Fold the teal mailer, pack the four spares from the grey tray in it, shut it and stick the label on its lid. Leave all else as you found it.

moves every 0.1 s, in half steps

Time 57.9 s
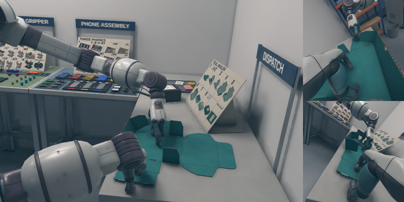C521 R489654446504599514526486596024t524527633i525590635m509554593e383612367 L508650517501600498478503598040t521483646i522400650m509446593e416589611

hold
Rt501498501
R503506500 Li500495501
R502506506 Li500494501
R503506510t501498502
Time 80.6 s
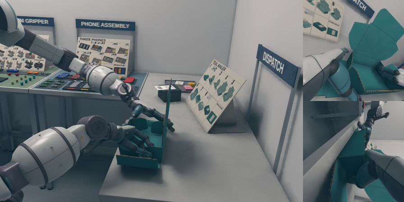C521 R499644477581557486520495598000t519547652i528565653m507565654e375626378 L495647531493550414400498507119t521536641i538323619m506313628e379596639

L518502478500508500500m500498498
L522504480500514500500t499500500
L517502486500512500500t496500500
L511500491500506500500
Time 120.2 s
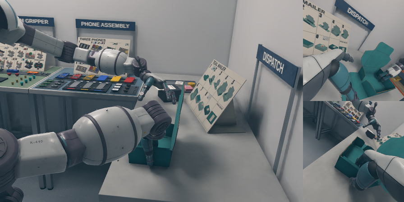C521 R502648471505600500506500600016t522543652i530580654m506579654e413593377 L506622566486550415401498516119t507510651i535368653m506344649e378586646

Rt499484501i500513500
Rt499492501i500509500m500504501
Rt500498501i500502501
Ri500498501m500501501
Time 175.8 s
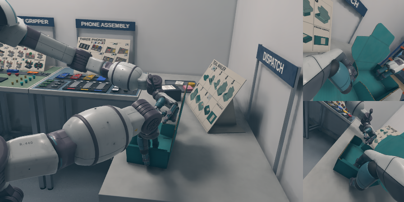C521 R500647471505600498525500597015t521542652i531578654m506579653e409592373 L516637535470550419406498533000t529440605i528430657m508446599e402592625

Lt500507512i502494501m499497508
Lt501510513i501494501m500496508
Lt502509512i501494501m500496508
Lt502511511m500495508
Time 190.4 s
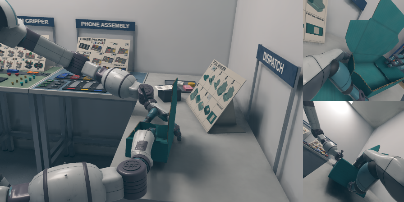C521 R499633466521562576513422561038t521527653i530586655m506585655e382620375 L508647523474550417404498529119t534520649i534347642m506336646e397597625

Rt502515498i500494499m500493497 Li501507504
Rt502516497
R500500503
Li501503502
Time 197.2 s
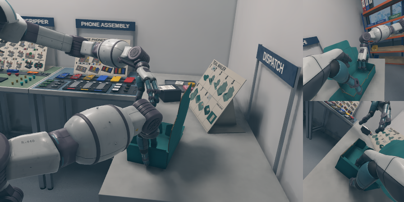C521 R499647472505600499520500598012t521541653i529575654m506572653e410591373 L493612525492589456445533577046t517461651i525381656m506409647e395576639

Lt511483450i500553500
Lt493522464
Rt500505499 Lt492526464m501502492
Lt491524465m500501494
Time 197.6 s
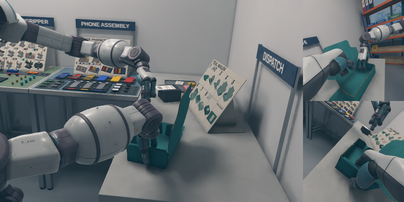C521 R499647472505600499520500598010t521542653i529574654m506572653e410591373 L493612525492589456445533576000t537417637i521403659m508445598e395576639

Lt491524465m500501497
Ri500497499m500498499 Lt490524464m500500498
Rt501506499i500496499m500497499 Lt492524465
Rt502514496i500491497m500495498 Lt491524465
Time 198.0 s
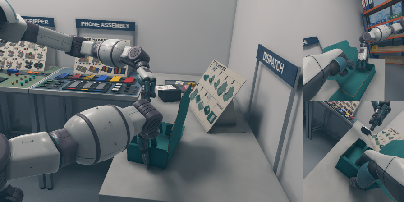C521 R499647472505600499520500598008t521543653i530573654m506571653e410591373 L493612525492589456445533576000t537417637i521403659m508446593e395576639

R499500498t503522492i500486495m501492497 L499500498500500497500t490524465
Ri500486495 L494502489507508489500t492525464
R500498497t502520493m500492497 L487504474512514480500t490524465
R500498497i499486495 L482504465514518473500t492526464
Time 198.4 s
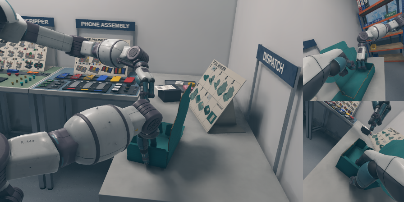C521 R499647472505600499520500598003t522546652i530571653m506569653e410591373 L492613523497592460451534581000t537417637i521403659m509446593e396576639

R499500496t502521492 L482506465516518472500t492526464
L482504468517520473500t490524464
L480504470517520473500t492526463
R500500500500496500500 L480506470516518472500t492524465
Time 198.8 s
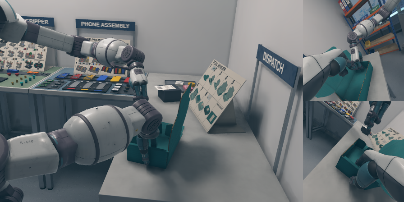C521 R499647471505600499520500598003t521546652i529571654m505569653e410591372 L489614517510595469468532589000t537417637i521403659m509446593e398576637

R500500500500494500500 L479506468516518472500t492526464e510492497
R500498500500492500500 L479506465516518472500t492526463
R498498501500490500500 L483506460517518473500t492524465
R498500501500490500500 L484510449515518475500t492524465
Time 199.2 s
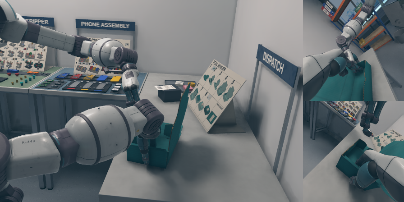C521 R499647471505600500514500599003t521546652i529571654m505569653e410591373 L485616509529594479489525596000t537417637i521403659m509446593e401576635

R500500500500492500500 L488510438514518476500t492526464
R499500498500492500500 L493516431510514481500t492526463
R500500500500492500500 L495518424507510487500t491524465
R500500500498494501500 L498518424505506491500t490525464e541516449
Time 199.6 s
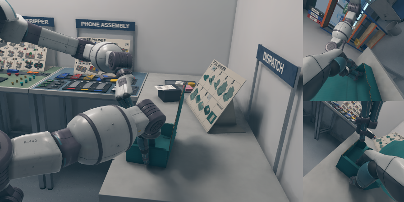C521 R498647471505600500508500600003t521546652i529571654m505569653e411591374 L483618495540590483503517598000t537417637i521403659m509446593e408579627

R500500500498496501500 L500516428505506491500t492524465
L504516435t491524465
R499502498500498500500 L504520445502502496500t490524465
L505518455t492525464
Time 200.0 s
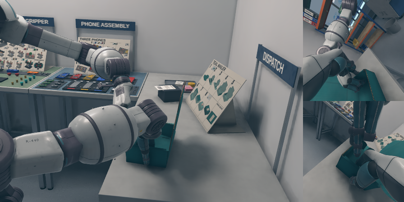C521 R498647471505600499506500600003t521546652i529571654m505569653e412591375 L484622481544589484506514599000t537417637i521403659m509446593e416583616

L505514462t490524465
L504508476t492526464
Rm501492496 Lt492526464
Lt490524464
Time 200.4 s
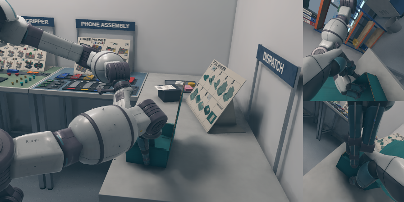C521 R498647471505600499506500600003t521546652i529571654m505569653e412591375 L485624475544588485506514599000t537417637i521403659m509446593e418585612

L498500501t492526463
Lt492524465
Lt492526464
Lt492509482i505497500
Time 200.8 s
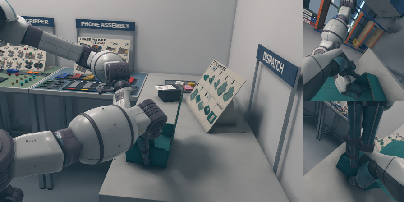C521 R498647471505600499506500600003t521546652i529571654m506569653e412591375 L485624476544588484506514599000t537417637i521402659m509446593e418585612

Lt495498496i505493500
Lt498497504i506493500
Lt497499502i506493500
Lt494504501i505493500
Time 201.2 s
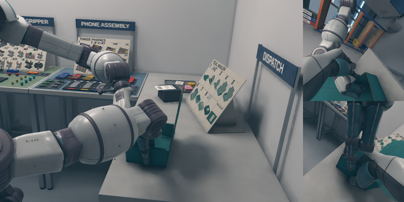C521 R498647471505600499506500600003t521546652i529571654m506569653e412591375 L485624476544588484506514599000t539411639i528391658m508446593e418585612

Lt489509504i503494499
Lt494505500i501494499
Lt497503498
Lt500493492
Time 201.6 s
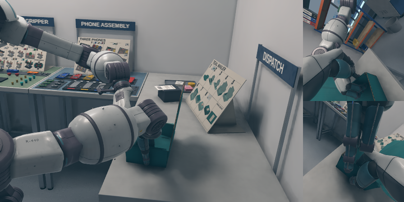C521 R498647471505600499506500600003t521546652i529571654m506569653e412591375 L485624476544588484506514599000t531416637i529385658m508446593e418585612

Lt501491490i500494499
Lt502491489i500494498
Lt502494491i500494498
Rt501520493 Lt501495492i500494498
Lt498507504i501493498
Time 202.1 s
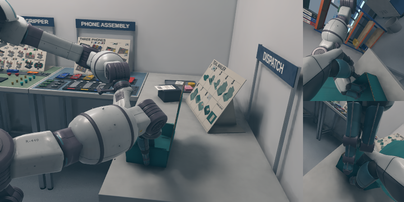C521 R498647471505600499506500600003t521546652i529571654m506569653e412591375 L485624476544588484506514599000t533408627i529381657m508446593e418585612

Lt497513510
Lt497515512i501494498
Lt499517511
Lt499515508
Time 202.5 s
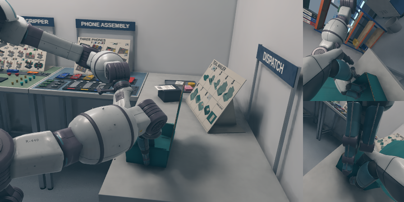C521 R498647471505600499506500600003t521546652i529571654m506569653e412591375 L485624476544588484506514599000t530424640i530379656m508446593e418585612

Lt499513506
Lt498511504
Lt498510503
Lt499509502
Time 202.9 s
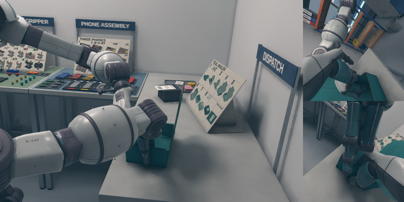C521 R498647471505600499506500600003t521546652i529571654m506569653e412591375 L485624476544588484506514599009t528441646i530379656m508446593e418585612

Lt499509502
Lt498512503
Lt496518505
Lt496522505
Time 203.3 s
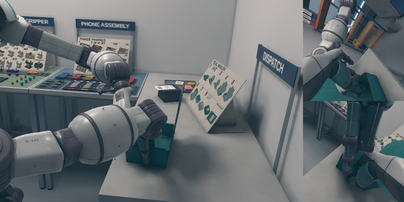C521 R498647471505600499506500600003t521546652i529571654m506569653e412591375 L485624476544588484506514599026t525458651i530379656m508446593e418585612

Lt500498489i495534503
Lt505481462i496559498
Lt506481452
Lt502495468i500524495
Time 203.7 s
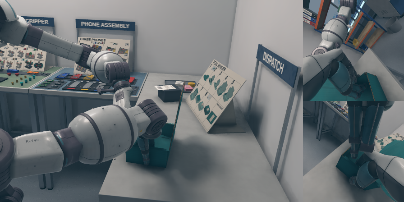C521 R498647471505600499506500600003t521546652i529571654m506569653e412591375 L485624476544588484506514599000t529443610i526435655m508446593e418585612

Rm501491495 Lt500503487i500507498
Lt500501494i500504499
Lt500500495
hold
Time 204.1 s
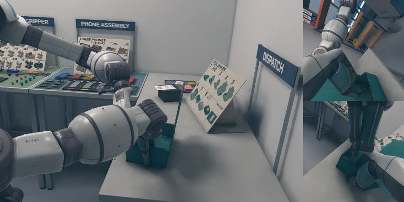C521 R498647471505600499506500600003t521546652i529571654m506568653e412591375 L485624476544588484506514599000t529445601i526439654m508446593e418585612

Li500502499
L500506500500502500500
L500518500i500499500
L502528499500502500500i500501500
L502528499i500502500
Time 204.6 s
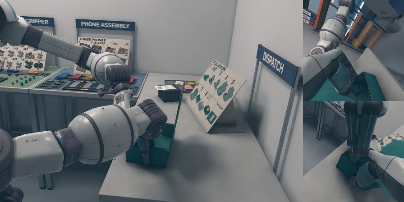C521 R498647471505600499506500600003t521546652i529571654m506568653e412591375 L485628476544588484508514599000t529445600i526440653m508446593e417586612

L500524500i500501500
R501500502 L498524501i500499500
R501502502 L500524503
R500502500 L500528503
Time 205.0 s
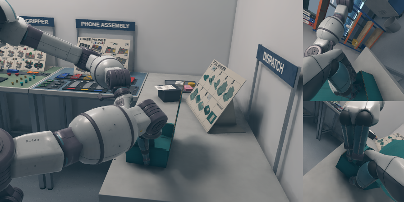C521 R499647471505600499506500600003t521546652i529571654m506568653e412591375 L485631475544588483508515599000t529446600i526440654m508446593e416588611

R500504500 L501536504i500499500
L503544503i500501500
L503548503
L501550504i500500501
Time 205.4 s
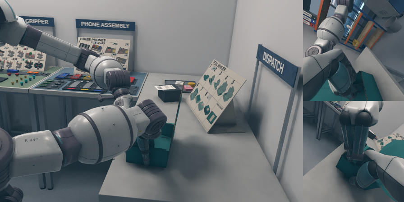C521 R498647471505600499506500600003t521546652i529571654m506568653e412591375 L485631475545587482508516598000t529446600i526439654m508446593e416589611

R501504502 Li500501500
hold
L504552505i501504499
Li501503499
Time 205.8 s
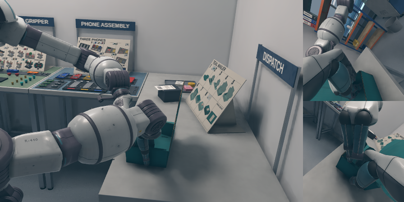C521 R498648471505600499506500600003t521546652i529571654m506568652e412591375 L485631475546587481508517598000t529445600i525438654m508446593e415589612

R503504500 Li501504499
L504550505i501504499
hold
L504542505i501505498
